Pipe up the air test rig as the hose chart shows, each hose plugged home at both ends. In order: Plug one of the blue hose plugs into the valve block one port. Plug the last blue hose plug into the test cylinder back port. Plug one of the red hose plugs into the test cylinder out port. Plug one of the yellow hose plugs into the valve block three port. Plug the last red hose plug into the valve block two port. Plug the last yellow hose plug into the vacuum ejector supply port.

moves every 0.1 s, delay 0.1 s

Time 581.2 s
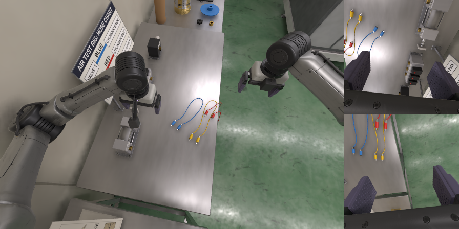C566 R572624330500600500598500481094e614586261 L474626315500600500402500519094e401611294 E511566

hold
B500500497
B501500489
B502500479
B503500467
B503500456
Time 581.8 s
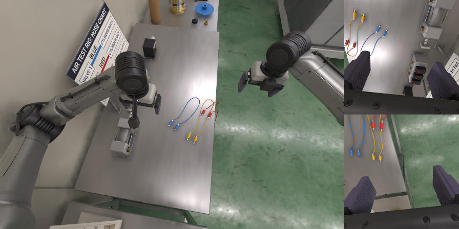C566 R573623328500600500598500480094e615585260 L475625314500600500402500520094e402611292 E511566

B504500447
B504501439
B505501431
B506501425
B506501420
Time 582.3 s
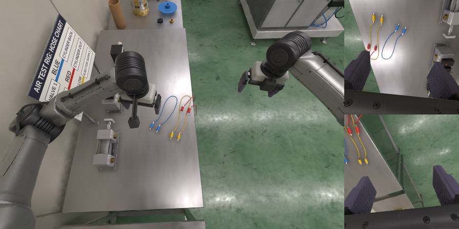C565 R580627328500600500598500478094e619588261 L481628316500600500402500522094e406614294 E511566

B506502417
B506502416
B507503416
B506503417
B506503421
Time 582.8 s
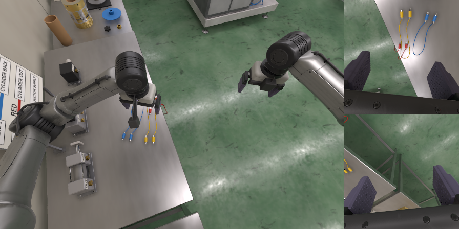C566 R577625329500600500598500479094e617586263 L479627315500600500402500521094e404612293 E511566

B505503425
B504503431
B503503439
B503503448
B503502457
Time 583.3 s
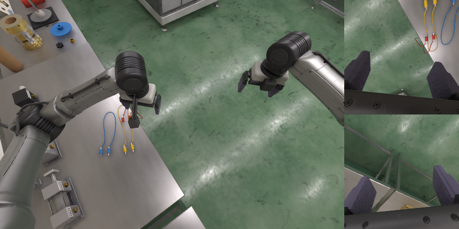C565 R576622327500600500597500477094e615584258 L477624315500600500403500523094e402609295 E511566

B502502467
B501501478
hold
hold
hold
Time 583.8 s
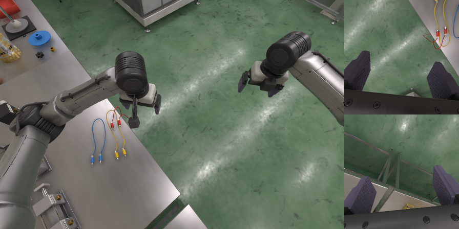C566 R573627330500600500598500481094e616589261 L475629314500600500402500519094e403615293 E511566

hold
hold
hold
E513500
E540499
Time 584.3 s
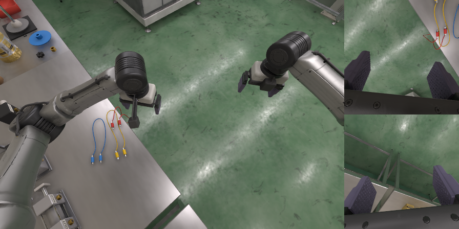C566 R573628330500600500598500481094e616589261 L475629314500600500402500519094e403615293 E511566

E575497
E607496
E627495
E631496
E617496
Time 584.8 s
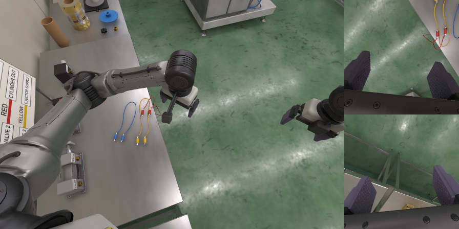C565 R603624297500600500585500447094e618586217 L506626318500600500415500553094e431612324 E536565

E588497
hold
hold
hold
hold
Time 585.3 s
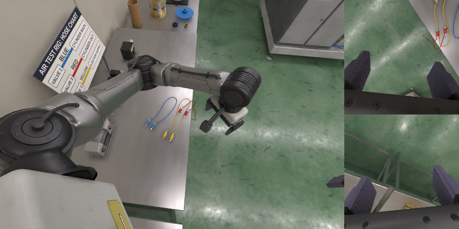C564 R620625244500600500554500416094e599587166 L541627305500600500447500584094e477612343 E558564

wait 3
R500501500 L500501500
R500506500e500506500 L500506500e500506500
R500515500e500515500 L500515500e500515500
R499523500e500522500 L500523500e500522500
R499528500e500525500 L500527500e499525500
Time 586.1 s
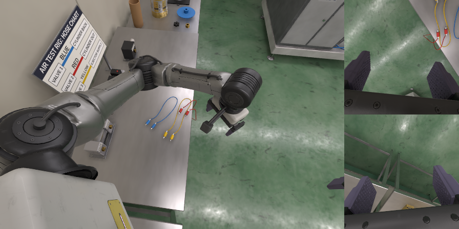C564 R621626244500600500554500416094e600587166 L542628305500600500446500584094e476613343 E558564

R500527500e500525500 L500527500e498525500
R501525500e500524500 L500525500e499524500
R500522500e500523500 L500522500e500523500
R500522500e500523500 L500522500e500523500
R500520500e500522500 L500520500e501521500
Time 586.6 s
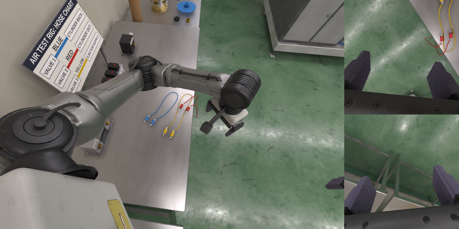C565 R623628242500600500554500416094e602589164 L544630303500600500446500584094e478615341 E558564

R500513500e501517500 L500514500e502517501
R500505500
hold
L500499500
hold
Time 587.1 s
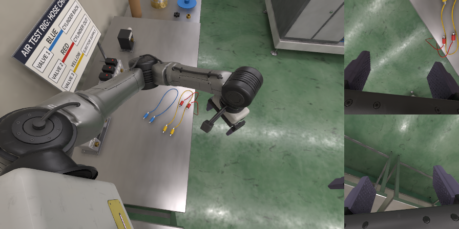C564 R620626246500600500553500415094e599588167 L543628308500600500447500585094e478614347 E558564

hold
L504503503501498497460e496495504
L510506508501496492460e491490509
L518510518503493485460e483485514
L524513528506490477460e476491513
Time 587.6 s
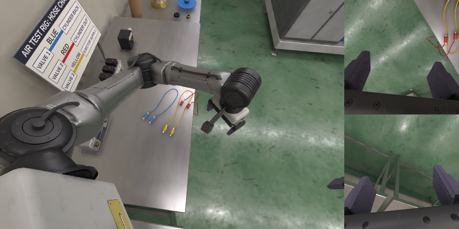C564 R620627246500600500553500415094e598589168 L544630309505600501445502584092e477613348 E558564

L531510542511490468460
L534506552516491461460e461513505
L530495559522496457465
L523484558528502457500
L513474549533510460500
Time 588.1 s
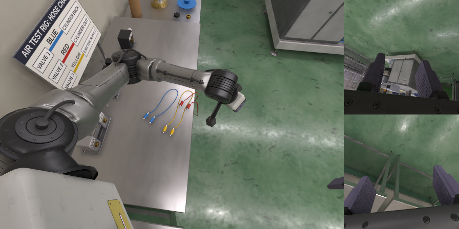C564 R622625244500600500553500415094e600586166 L561631328556579524440518578047e463611350 E558564

L504470535537516465500
L495471516539522472500
L488476500540526478500e458496500
L482487485541529486500e460493500
L476500475541532492500e462493498
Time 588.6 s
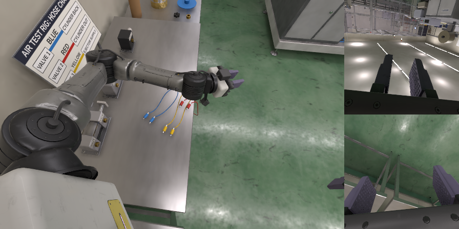C564 R620627246500600500553500415094e598589167 L561620345594516529472490596030e439614354 E558564

L471514467540534499500
L465528465539534504500
L460539467538534509500
L455548472536533514500
L451551480533531517500
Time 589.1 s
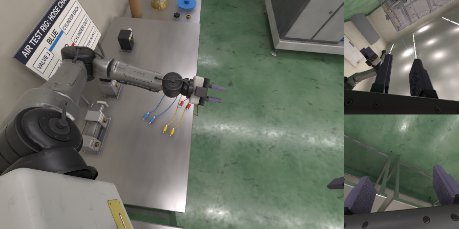C564 R622625244500600500553500415094e600586166 L547627327597512478524430567030e423606351 E558564

L448551489530528519500e486466508
L445551497528525521500
L443550504527523522500
L441546511526521523500
L440542517525520524500
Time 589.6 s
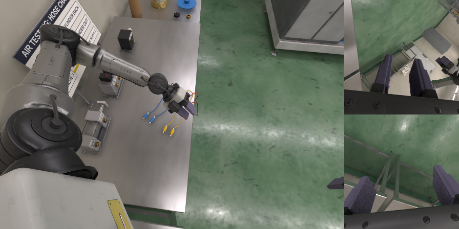C564 R620627246500600500553500415094e598589167 L518655324567560456568426504030e414593356 E558564

L439536524524518525500
L439530529524517525500
L442523531522515524500
L447516530520512522500
L457510527517509518500
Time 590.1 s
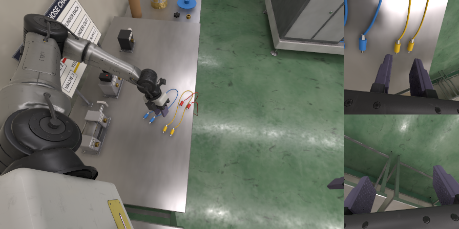C564 R620627246500600500553500415094e598589167 L488672337522594475584468456030e408586355 E558564

L467505523514507515500
L478502516509505510500
L486501510506503506500
L493501505503501503500
L498500501
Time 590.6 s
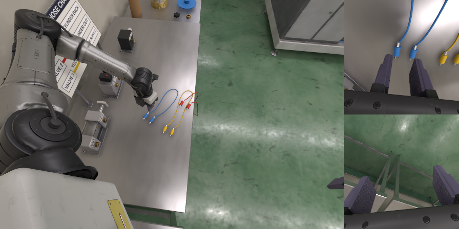C564 R620627246500600500553500415094e598589167 L472675347498600495582498442030e405583355 E558564

hold
hold
L500507499
L499514499
L499520499
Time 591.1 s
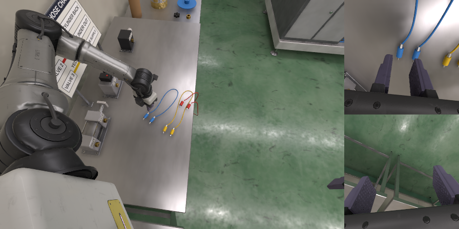C564 R622625244500600500552500415094e600586166 L473674345497600496582500442030e407581353 E558564

L499522499
L499518499
L499512500
L500505500
hold
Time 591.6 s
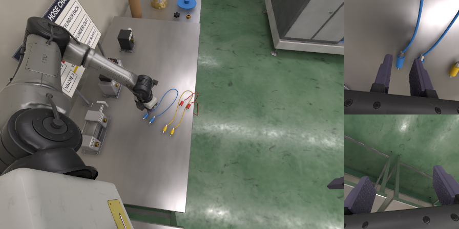C564 R620627246500600500553500415094e598589168 L471685347497600496582500442030e408588355 E558564

hold
L500500501
L500501500
L499506499
L498512497
L497518497
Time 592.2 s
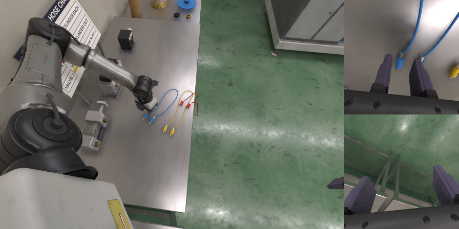C564 R622625244500600500553500415094e600586166 L473684345497600496582500442030e410587353 E558564

L498520497500500500488
L499517499
L500511500
hold
L500502500
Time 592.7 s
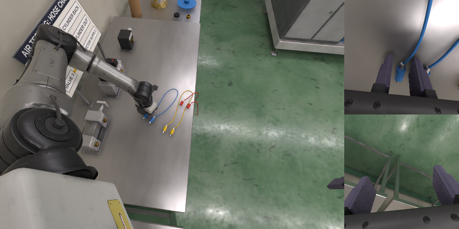C564 R620627246500600500553500415094e598589168 L470695346497600496582500443024e410594355 E558564

hold
L500500500500500500482
hold
hold
hold
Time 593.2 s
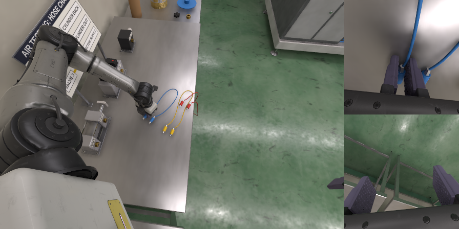C564 R620627246500600500553500415094e598589167 L470695346497600496582500442014e411594354 E558564

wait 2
L500494501
L499486503500501500500
L497473508500507500500
L493463514500514501500
L488462526500523501500
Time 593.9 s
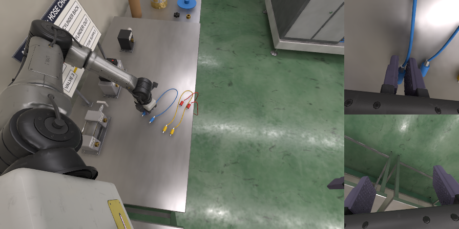C564 R620627246500600500553500415094e598589168 L469687348497600496578500437014e409590355 E558564

L483469537499531500500
L479481546499536500500
L477491548500538500500
L476499548500537500500
L475503545500536500500
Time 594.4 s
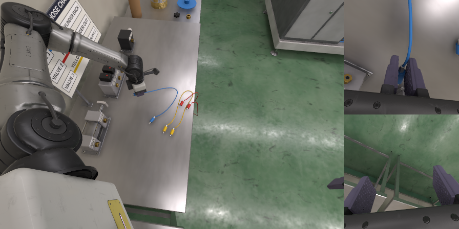C564 R622625244500600500552500415094e600586166 L462674367495600498531500405014e404575352 E558564

L473508538500531500500
L472513530500525500500
L474516519500516500500
L478516511501510500500
L484512505
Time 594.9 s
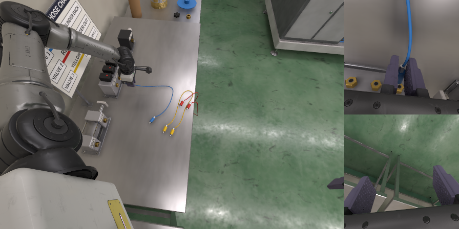C564 R620627246500600500553500415094e598589167 L447682384494600500488499401013e401577353 E558564

L490508502
hold
L499501500
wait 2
L496500494
L492500489
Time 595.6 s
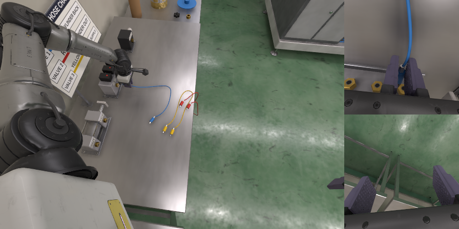C564 R620627246500600500553500415094e598589167 L443685385494600501486500401013e401578353 E558564

L490500491
L491499497499501499500
L492499501
L491499501500500500500
L488499502
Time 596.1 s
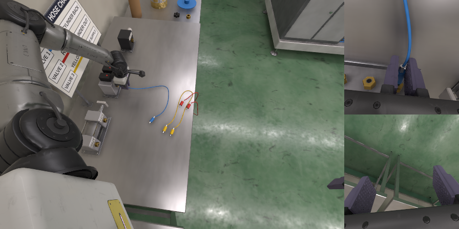C564 R620627246500600500553500415094e598589167 L439684382495600500485499401013e399575352 E558564

L484499502
L481498503
L477498503
L477498503
L480498503
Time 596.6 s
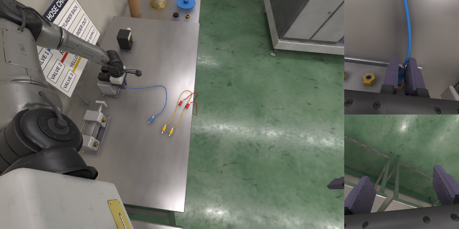C564 R621627246500600500553500415094e598589168 L436684382498600500485500401014e397573352 E558564

L485499502
L491499502
L497500501
L501500501
L502500500
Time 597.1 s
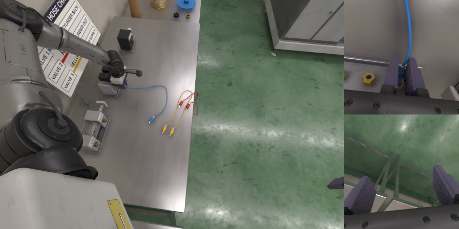C564 R622624244500600500553500415094e600586166 L438682381496600500485500401013e400571350 E558564

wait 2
L500500500500500500517
L500500500
L500500500
L500500500
hold
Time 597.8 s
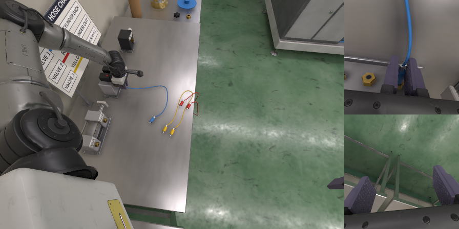C564 R620627246500600500553500415094e598589167 L437685383495600501486500401013e399574352 E558564

hold
hold
hold
L502494500
L505487498
L512478492500497500500
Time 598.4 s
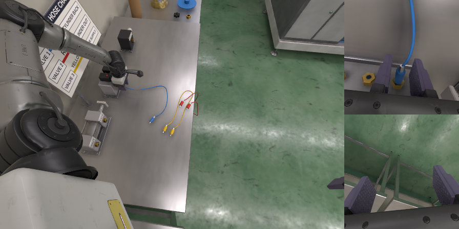C564 R620627246500600500553500415094e598589167 L437684382495600501485500401030e398574352 E558564

L521474483500492500500
L532479471500483500500
L539488462500474500500
L541496457500468500500
L539499457500465500500
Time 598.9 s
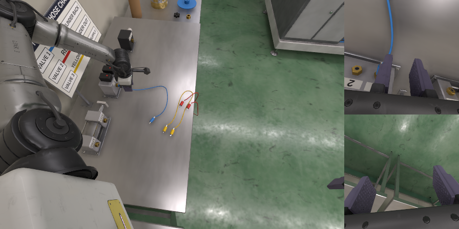C564 R622625244500600500553500415094e600586166 L451671370495600500508500400030e399568349 E558564

L539501458499464500500
L538501459499465500500
L536500462500469500500
L532500466500474500500e518521506
L527500472500480500500
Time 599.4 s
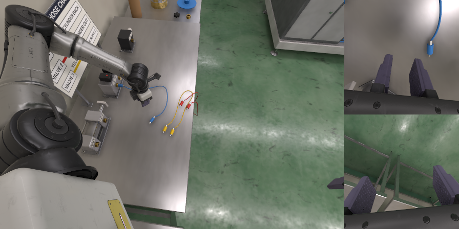C564 R620627246500600500553500415094e598589168 L469674350496600497562500422030e404581354 E558564

L522500478500486500500
L514500483500492500500
L508501490500496500500
L504500495500498500500
hold
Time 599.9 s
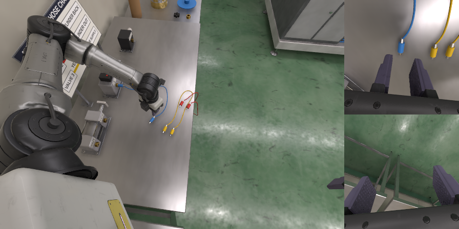C564 R620627246500600500553500415094e598589168 L479674340497600496578500438030e410588356 E558564

L500500500
hold
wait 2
L499507500
L498516499500499500500
L496529498500497500500
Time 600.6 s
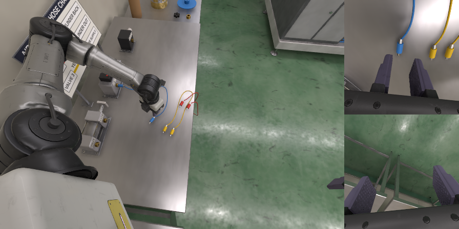C564 R622625244500600500552500415094e600586166 L481673337497600496579500439030e412586354 E558564

L496538498500496500500
L497538499
L499532499500498500488
L500522500
L499514500
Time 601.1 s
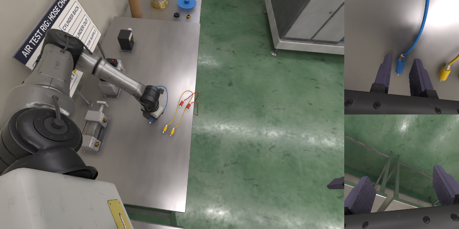C564 R620627246500600500553500415094e598589167 L478693339497600495582500443030e414598355 E558564

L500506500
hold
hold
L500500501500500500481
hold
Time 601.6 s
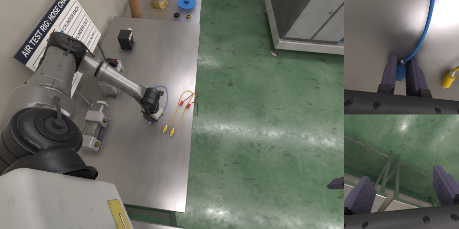C564 R620627246500600500553500415094e598589167 L478695339497600496582500443015e415600354 E558564

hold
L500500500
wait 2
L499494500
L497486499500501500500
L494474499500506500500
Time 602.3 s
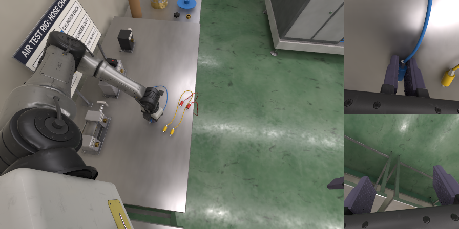C564 R620627246500600500553500415094e598589168 L477693339497600496582500443014e415599354 E558564

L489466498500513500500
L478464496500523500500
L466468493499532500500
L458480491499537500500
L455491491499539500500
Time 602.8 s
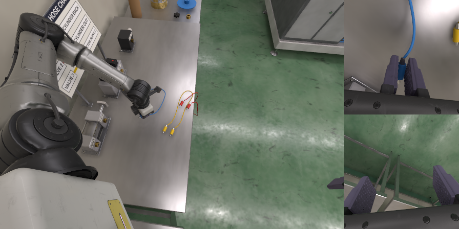C564 R622625244500600500553500415094e600586166 L468675335496600497555500417014e407583352 E558564

L455500492500538500500
L455504493500535500500
L458509495500530501500
L463512498500524501500
L471514500500516500500
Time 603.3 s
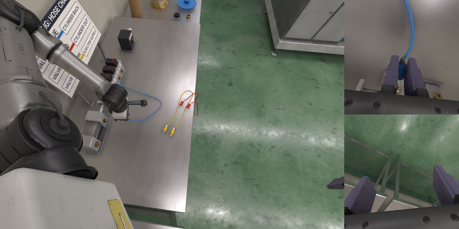C564 R620627246500600500553500415094e598589167 L444679333494600500497500400013e397571351 E558564

L477513501500509500500
L484510501
L490507501500501500500
hold
hold
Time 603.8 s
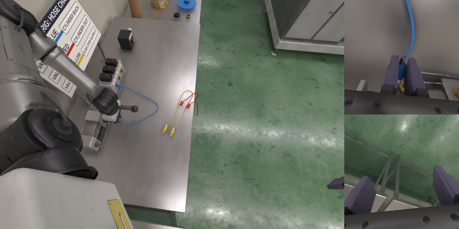C564 R620627246500600500553500415094e598589167 L435684334495600501485500401013e395570350 E558564

hold
L505503498
L509506496
L515510494
L517513494
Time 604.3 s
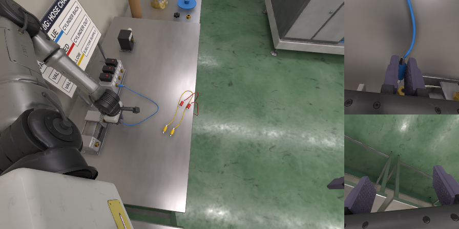C564 R622625244500600500552500415094e600586166 L439683331495600501485500401013e398569349 E558564

L513516495500499500500
L507516497
L502512499
L500507500500500500517
L500503500
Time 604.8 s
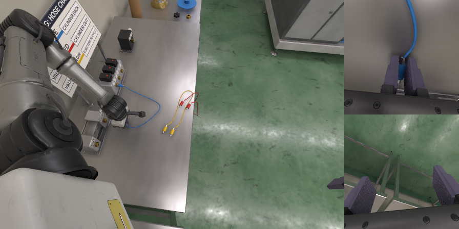C564 R620627246500600500553500415094e598589168 L442693331495600501486500401013e399581352 E558564

hold
hold
hold
hold
hold
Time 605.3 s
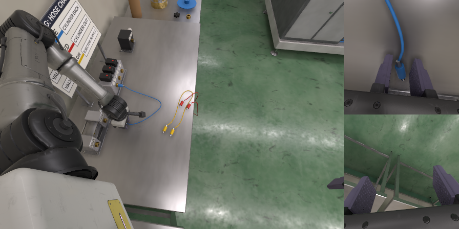C564 R620627246500600500553500415094e598589168 L442693331495600501486500401030e400582352 E558564

hold
L499501501500495500500
L499502501500489500500
L499503501500482500500
L499504501500477500489
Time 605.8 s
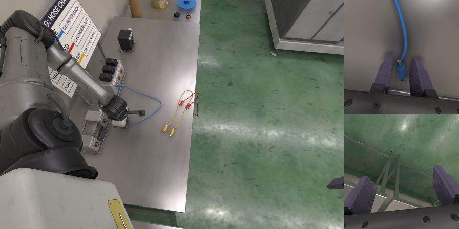C564 R620627246500600500553500415094e598589167 L442694331495600500496500400030e400582352 E558564

L499503501500480500500
L499502501500487500470
L499501501500494500500
hold
hold
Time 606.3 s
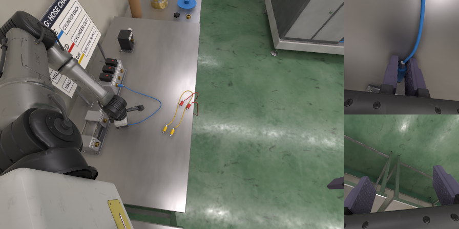C564 R620627246500600500553500415094e598589167 L441695332495600499521500402014e400582352 E558564

hold
hold
L500495500
L500488500500501500500
L500479500500507500500
L499473500500514500500
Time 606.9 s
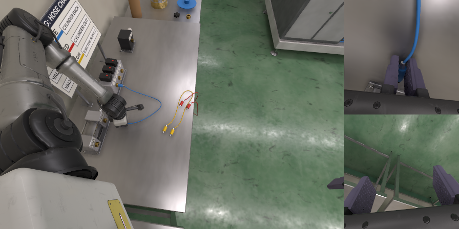C564 R620627246500600500553500415094e598589168 L441692332495600499520500402013e399581352 E558564

L498473499500520500500
L496478499500522500500
L491491499500517500500
L487504500500510500500
L488509500499505500500
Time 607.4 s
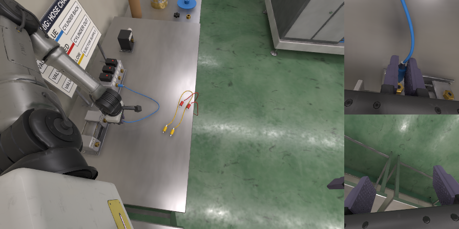C564 R622625244500600500553500415094e600586166 L440680330495600501489500401013e398568349 E558564

L492506500
L496503500500500500500
hold
hold
hold
L495499498
